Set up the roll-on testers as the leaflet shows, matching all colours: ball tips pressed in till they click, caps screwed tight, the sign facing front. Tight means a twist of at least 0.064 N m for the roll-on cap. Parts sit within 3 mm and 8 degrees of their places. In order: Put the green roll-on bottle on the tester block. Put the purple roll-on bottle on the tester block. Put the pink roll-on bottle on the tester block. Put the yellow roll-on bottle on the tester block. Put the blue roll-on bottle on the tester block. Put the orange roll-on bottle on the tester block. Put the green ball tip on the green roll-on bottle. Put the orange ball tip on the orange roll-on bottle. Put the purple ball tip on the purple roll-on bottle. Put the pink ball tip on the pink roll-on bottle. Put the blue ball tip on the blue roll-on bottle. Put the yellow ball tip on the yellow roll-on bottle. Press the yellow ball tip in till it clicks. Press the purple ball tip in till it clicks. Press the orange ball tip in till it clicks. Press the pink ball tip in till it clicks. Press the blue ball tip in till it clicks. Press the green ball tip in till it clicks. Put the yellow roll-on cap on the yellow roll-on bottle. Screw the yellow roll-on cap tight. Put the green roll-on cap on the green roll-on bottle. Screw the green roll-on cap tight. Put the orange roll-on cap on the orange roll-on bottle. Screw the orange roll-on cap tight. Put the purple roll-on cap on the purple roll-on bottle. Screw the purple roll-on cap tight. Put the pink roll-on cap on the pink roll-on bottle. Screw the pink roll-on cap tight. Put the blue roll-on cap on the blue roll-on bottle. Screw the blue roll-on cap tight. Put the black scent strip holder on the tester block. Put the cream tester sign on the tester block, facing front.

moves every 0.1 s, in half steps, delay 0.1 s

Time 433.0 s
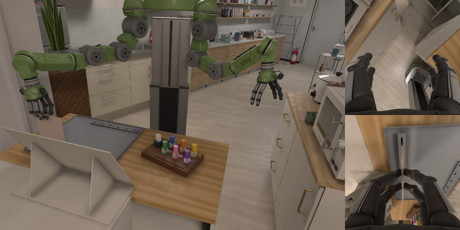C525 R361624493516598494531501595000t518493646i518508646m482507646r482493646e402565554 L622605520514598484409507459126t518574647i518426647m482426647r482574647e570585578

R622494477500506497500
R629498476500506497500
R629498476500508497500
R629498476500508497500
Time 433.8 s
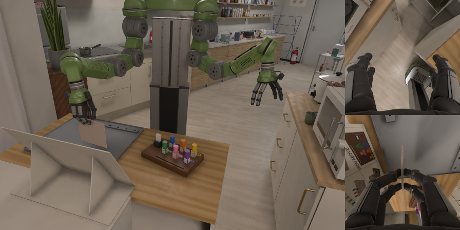C525 R415623482517598491541501591000t518493646i518508646m482507646r482493646e430580557 L623605519514598484409506459126t518574647i518426647m482426647r482574647e570585578

R629498476499506496500
R627498477500506497500
R626498476500506497500
R626498476499506496500
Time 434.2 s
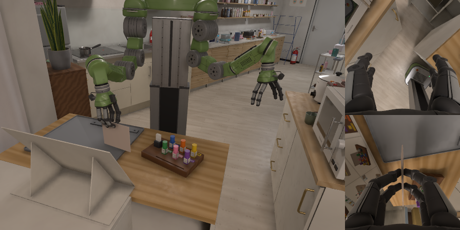C525 R444623476518598490546501589000t518493646i518508646m482507646r482493646e442584556 L623605519514598484409506459126t518574647i518426647m482426647r482574647e570585578

R625496477497508497500
R625496477497508497500
R626498476497506497500
R625498477497506497500
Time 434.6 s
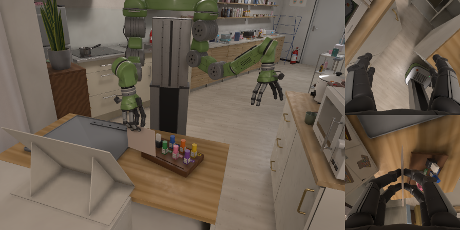C525 R472623470519598489551500586000t518493646i518508646m482507646r482493646e453585552 L623605519514598484409506459126t518574647i518426647m482426647r482574647e570585578

R620498478499508496500
R602506482497506497500
R579516486497504497500
R544524493
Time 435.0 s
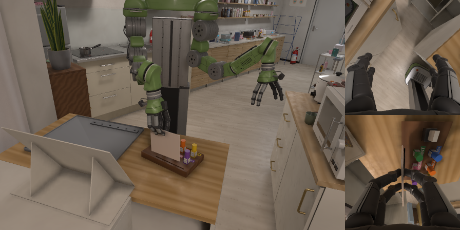C525 R497625466519597487555500584000t518493646i518508646m482507646r482493646e465582547 L623605519514598484409506459126t518574647i518426647m482426647r482574647e570585578

R514522498
R499514501
R494504503
hold
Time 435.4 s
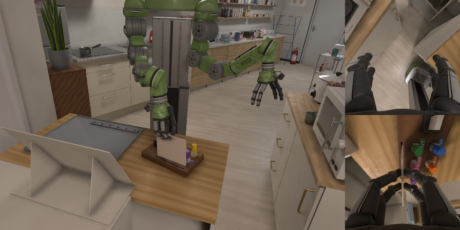C525 R501629465520597487555500583000t518493646i518508646m482507646r482493646e468583546 L623605519514598484409506459126t518574647i518426647m482426647r482574647e570585578

hold
hold
hold
hold
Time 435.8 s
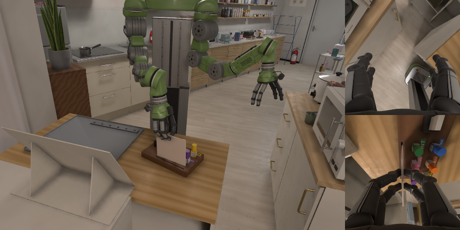C525 R501629465520597487555500583000t518493646i518508646m482507646r482493646e467583546 L623605519514598484409506459126t518574647i518426647m482426647r482574647e570585578

R494498503
hold
hold
hold
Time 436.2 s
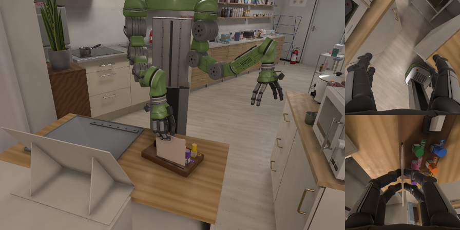C525 R500629465520597487555500583000t518493646i518508646m482507646r482493646e467583546 L623605519514598484409506459126t518574647i518426647m482426647r482574647e570585578

R499500501
R497504500
R497508503
R497510503
R497510503
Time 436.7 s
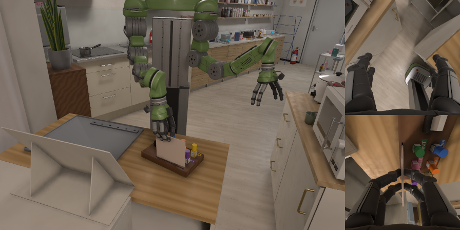C525 R500630464520597487555500583000t518493646i518508646m482507646r482493646e467583546 L623605519514598484409506459126t518574647i518426647m482426647r482574647e570585578

R497510503
hold
hold
hold
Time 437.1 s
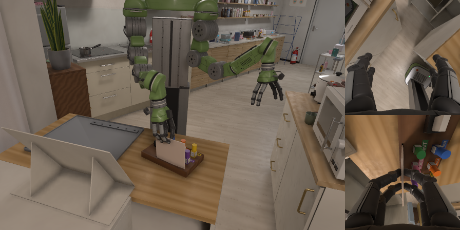C525 R500632464520597487555500583000t518493646i518508646m482507646r482493646e467584546 L623605519514598484409506459126t518574647i518426647m482426647r482574647e570585578

R494498505499502501500
R491500508
R495502507501502501500
R501506501504500504500
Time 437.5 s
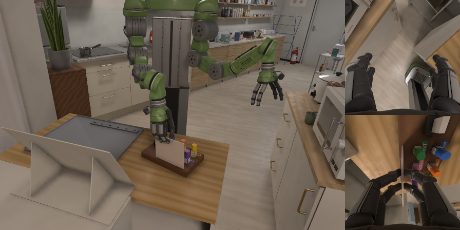C525 R499633465519597486556501583000t518493646i518508646m482507646r482493646e467585547 L623605519514598484409506459126t518574647i518426647m482426647r482574647e570585578

R504512499504500504500
R504514496501500504500
R503514497501500504500
R503510500
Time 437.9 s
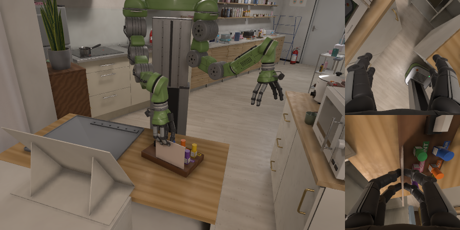C525 R500636464516598488556501583000t518493646i518508646m482507646r482493646e468583545 L623605519514598484409506459126t518574647i518426647m482426647r482574647e570585578

R501504501
R498502504500500500500
Ri500478489r500522488
hold
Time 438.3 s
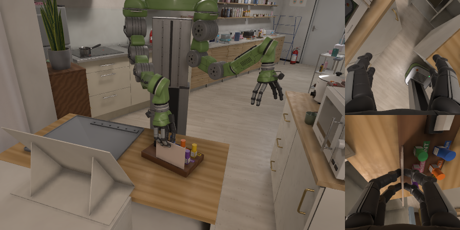C525 R501637464515598489556501583000t518493646i518508646m482507646r482493646e469583545 L623605520514598484409506459126t518574647i518426647m482426647r482574647e570585578

Rt500512495i500483492m500483492r500517491
Rt500504499i500494498m500494498r500506498
Rt500499500i500501500m500501500r500499500
Rt500499500i500501500m500501500r500499500
Rt500498499i500501499m500502499r500498499
Rt500498500i500502500m500502500r500498500
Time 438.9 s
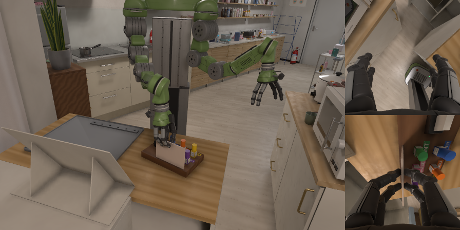C525 R501637464515598489556501583001t518492647i518509647m482509647r482491646e469583545 L623605520514598484409506459126t518574647i518426647m482426647r482574647e570585578

Rt500494500i500506500m500506500r500494500
Rt500489500i500512500m500511500r500489500
Rt500485500i500515500m500515500r500485500
Rt500483500i500518500m500518500r500482500
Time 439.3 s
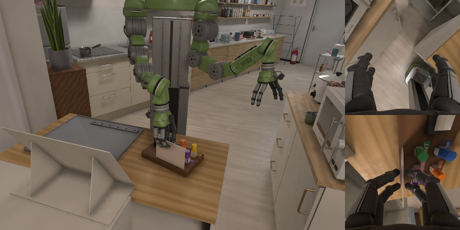C525 R501637464515598489556501583013t518485647i518515646m482515646r482486646e469583545 L623605519514598484409506459126t518574647i518426647m482426647r482574647e570585578

Rt500482500i500518500m500519500r500481500
Ri500513500r500486500
hold
hold
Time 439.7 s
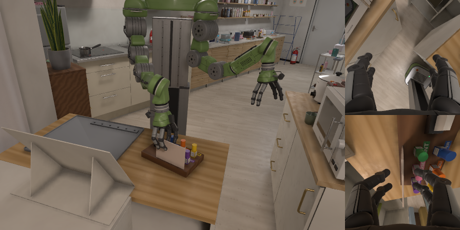C525 R501637464515598489556501583054t518464647i518535646m482535646r482465646e469583545 L623605520514598484409506459126t518574647i518426647m482426647r482574647e570585578

hold
R499488501
R497474503
R498452504
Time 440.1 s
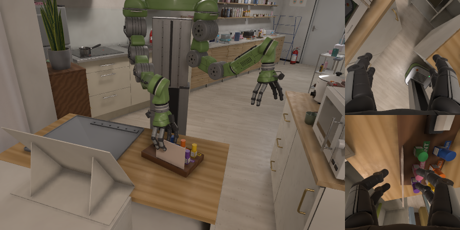C525 R501636464515598489556501583059t518462647i518538646m482538646r482462646e469583545 L623605519514598484409506459126t518574647i518426647m482426647r482574647e570585578

R497436508
R493430519
R488440532
R488464535
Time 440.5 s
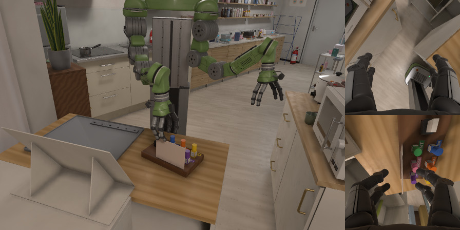C525 R500624465515598488556501583059t518462647i518538646m482538646r482462646e469580545 L623605519514598484409506459126t518574647i518426647m482426647r482574647e570585578

R488486529
R493498517
hold
hold
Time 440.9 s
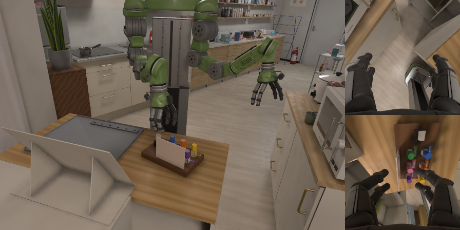C525 R499619471515598488556501583059t518462647i518538646m482538646r482462646e468581549 L623605520514598484409506459126t518574647i518426647m482426647r482574647e570585578

hold
hold
hold
hold
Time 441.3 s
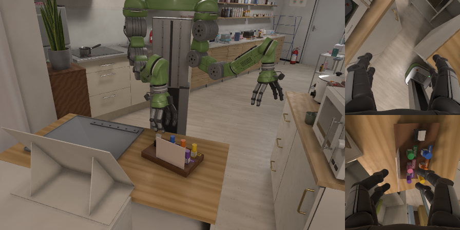C525 R499620471515598489556501583059t518462647i518538646m482538646r482462646e468581549 L623605519514598484409506459126t518574647i518426647m482426647r482574647e570585578

hold
hold
hold
hold
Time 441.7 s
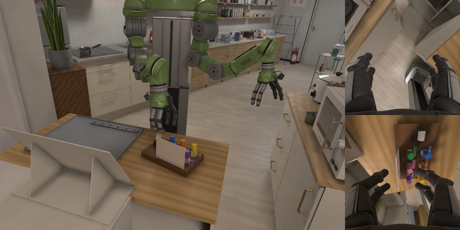C525 R499619471515598489556501583059t518462647i518538646m482538646r482462646e468581549 L623605520514598484409506459126t518574647i518426647m482426647r482574647e570585578

R497498503
hold
hold
hold
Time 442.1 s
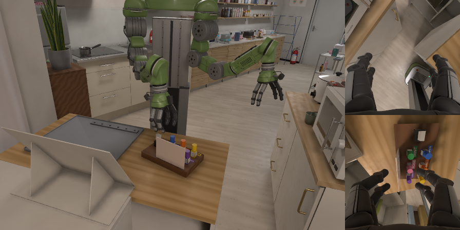C525 R499619471515598489556501583059t518462647i518538646m482538646r482462646e468581549 L623605519514598484409506459126t518574647i518426647m482426647r482574647e570585578

hold
hold
hold
hold
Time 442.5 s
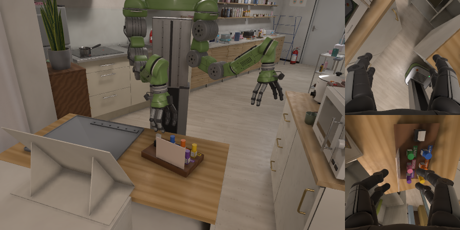C525 R499619471515598489556501583059t518462647i518538646m482538646r482462646e468581549 L623605519514598484409506459126t518574647i518426647m482426647r482574647e570585578

done
